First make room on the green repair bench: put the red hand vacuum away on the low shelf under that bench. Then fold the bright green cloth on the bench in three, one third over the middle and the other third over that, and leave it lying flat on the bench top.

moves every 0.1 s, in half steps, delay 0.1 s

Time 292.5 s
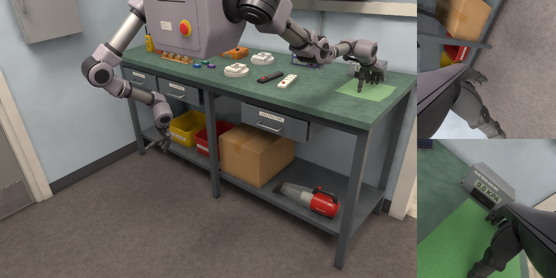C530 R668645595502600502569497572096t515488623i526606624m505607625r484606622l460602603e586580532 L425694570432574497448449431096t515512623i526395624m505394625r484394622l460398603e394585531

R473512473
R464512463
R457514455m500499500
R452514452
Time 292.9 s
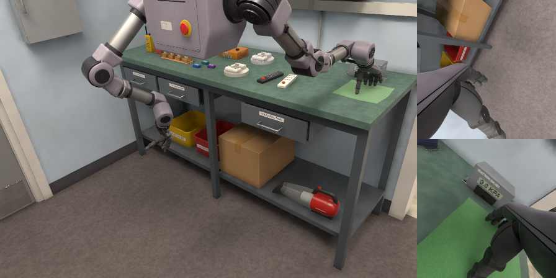C530 R663645590502600502569497572096t515488623i526606624m505607625r484606622l460602603e580589526 L425694570432574496448449431096t515512623i526395624m505394625r484394622l460398603e394585531

R452514452
R449514449m500499500
R449514449t501500499
R450514451500498500500
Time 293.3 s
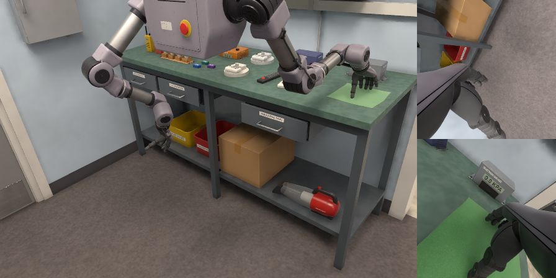C530 R654645581502600502569497572096t515488623i526606624m505607625r484606622l460602603e572601516 L425694570432574496448449431096t515512623i526395624m505394625r484394622l460398603e394585531

R450514451
R449512449t501502501m500498500
R449512449t501503502
R450512451
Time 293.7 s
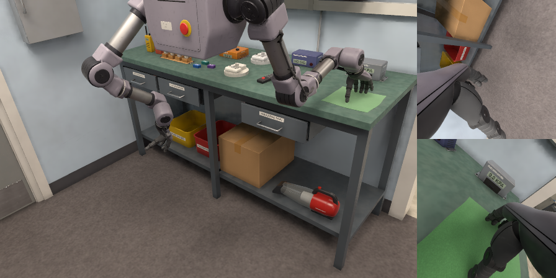C530 R645645571502600502569497573096t515490622i526606624m505606625r484606622l460602603e564608507 L425694570432574496448449431096t515512623i526395624m505394625r484394622l460398603e394585531

R450514451t501502501
R450514451t501499499m500501500
R450514451501498501500t501498499
R456512457
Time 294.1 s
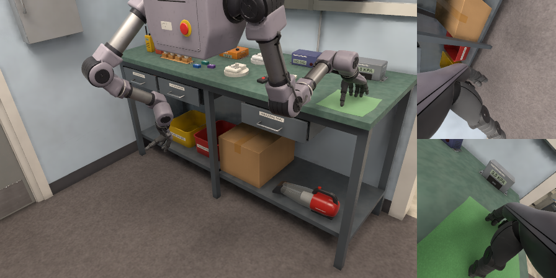C530 R636644562502600501569498573096t516494624i526606624m505606625r484606622l460602603e556613497 L425694570432574496448449431096t515512623i526395624m505394625r484394622l460398603e394585531

R461512462
R469510471
R476510476
R484510485
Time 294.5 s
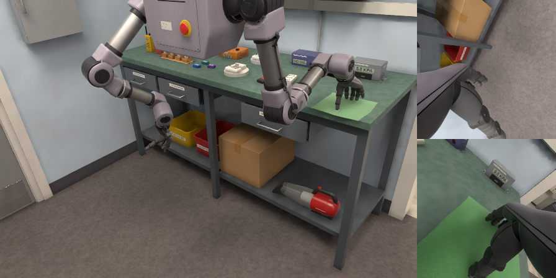C530 R629645556501600502568498573096t516494623i526606624m505606625r484606622l460602603e551615489 L425694570432574496448449431096t515512623i526395624m505394625r484394622l460398603e394585531

hold
hold
hold
Rt501499500
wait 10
R499498499500500500500
R493482495
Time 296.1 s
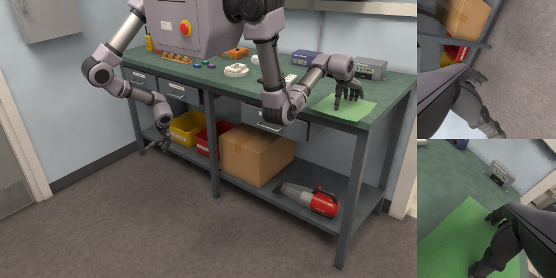C530 R628645555501600502568498573096t516494623i526606624m505606625r484606622l460602603e550615488 L425694570432574497448449431096t515512623i526395624m505394625r484394622l460398603e394585531

R492466491503500497500t499507502i500495501m500498500r500498500l500499501
R483462481507500493500t499510501i499492501m500494500r500495500l501496502
R475470469513502488500t499512501i499490501m500491500r501492500l501494503
R463484458519502483500t499511500i499490500m500489500r501490500l502493504
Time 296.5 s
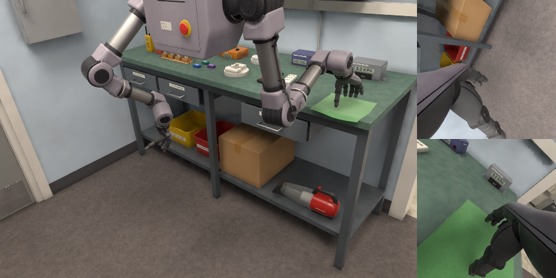C530 R627639553503600503568495573089t516498625i525601625m505604625r484604622l461601604e549615485 L425694570432574496448449431096t515512623i526395624m505394625r484394622l460398603e394585531

R457492452521502478500t499510500i499490500m500489501r501489500
R455496447522500477500t500509500i499489500m500489501r501489500l501494503
R453498448525500477500t500509500i499489500m500489500r501489500l501494502
R456502451527502476500t500502500i499489500m500489500r501489500l502492501
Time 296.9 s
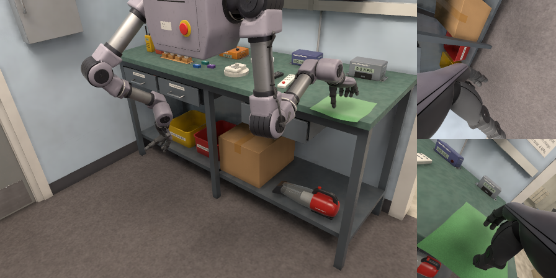C530 R619636544517597517567475570063t515511625i524587626m505590626r485591622l462592608e536615467 L424694570432574496448449431096t515512623i526395624m505394625r484394622l460398603e394585531

R460506455527500476500t500502500i500496500m500489500r501489500l502491501
R468510464527496479500t500502500i500496500m500495500r500495500l502490500
R476516470525492480500i500497500m500496500r500495500l501495500
R481518476525488480500t500503500l501496500
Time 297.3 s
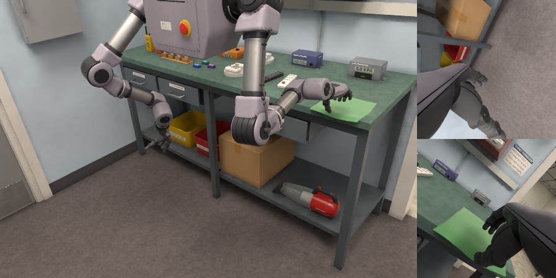C530 R611636535533588535560452564048t515515625i523578626m505577626r486578622l465581610e522608448 L424694570432573496448449431096t515512623i526395624m505394625r484394622l460398603e394585531

R485520481525488480500t500500499i500499500r500498500l501498500
R489516488518492487500t500501500i500499500m500499500
R495510497507496493500
R499504501t500501500
